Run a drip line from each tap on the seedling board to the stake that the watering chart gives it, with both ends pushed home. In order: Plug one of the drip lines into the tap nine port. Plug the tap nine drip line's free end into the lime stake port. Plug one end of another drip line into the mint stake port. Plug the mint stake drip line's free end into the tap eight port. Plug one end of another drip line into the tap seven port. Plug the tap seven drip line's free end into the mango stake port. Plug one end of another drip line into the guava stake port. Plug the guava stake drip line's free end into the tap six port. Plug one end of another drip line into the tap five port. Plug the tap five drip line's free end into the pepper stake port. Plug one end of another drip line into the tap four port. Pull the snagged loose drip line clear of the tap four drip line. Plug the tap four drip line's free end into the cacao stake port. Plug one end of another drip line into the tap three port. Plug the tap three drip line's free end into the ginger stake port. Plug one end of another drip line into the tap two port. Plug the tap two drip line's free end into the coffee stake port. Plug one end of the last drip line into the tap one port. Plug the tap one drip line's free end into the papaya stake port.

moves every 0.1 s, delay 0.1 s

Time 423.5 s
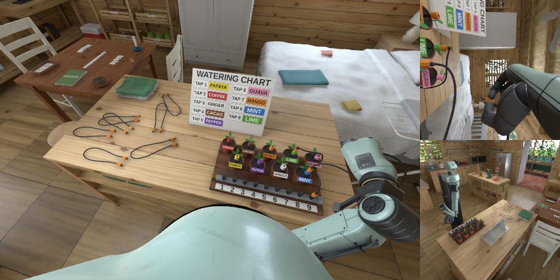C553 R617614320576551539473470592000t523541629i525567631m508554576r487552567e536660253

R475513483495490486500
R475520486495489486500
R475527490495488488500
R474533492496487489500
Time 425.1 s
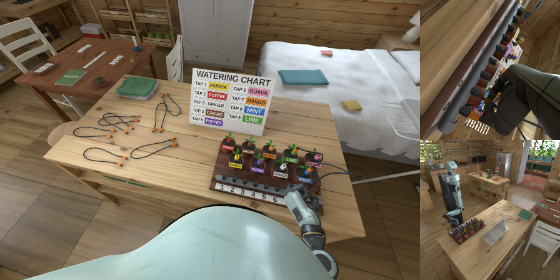C553 R591660311571520568431501572001t524541629i525567631m508555575r487552567e491667242

hold
hold
hold
hold
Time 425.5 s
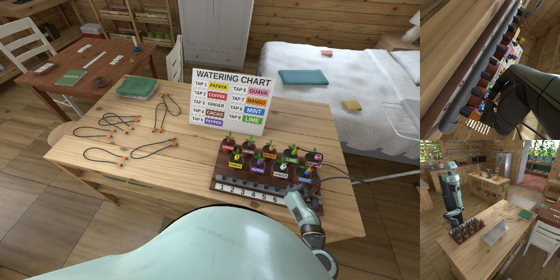C553 R591660311571520568431501572001t524540629i525567631m508555575r487552567e491667242

R499500500499500500500
R498500501498500499500
R498501501497499499500
R498501501497499499500
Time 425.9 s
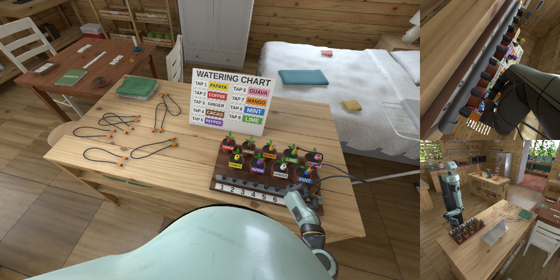C553 R590660311571521567431503572001t524540629i525567631m508555575r487552567e491667241

R498501501497499499500
R498501501496499500500
R499500501497500500500
R499500501498500499500
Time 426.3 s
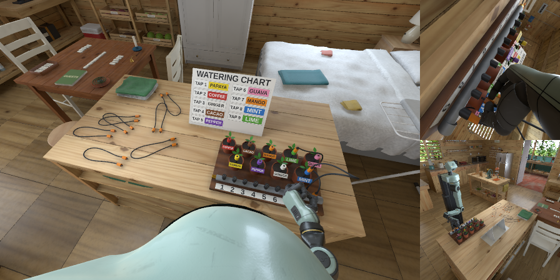C553 R589660312570524567430507571001t524540629i525567631m508555575r487552567e491667241

R499501500
R500500500499500500500
R500500500
hold
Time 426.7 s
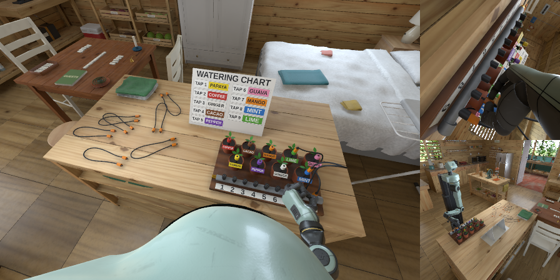C553 R589661312570524567430510571001t524540629i525567631m508555575r487552567e491667241

hold
hold
hold
hold
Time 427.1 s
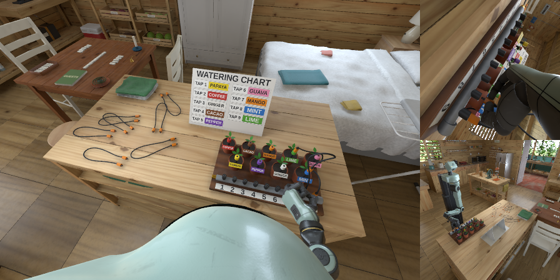C553 R589661312570525567430510571001t524540629i525567631m508555575r487552567e491667241

hold
hold
hold
hold
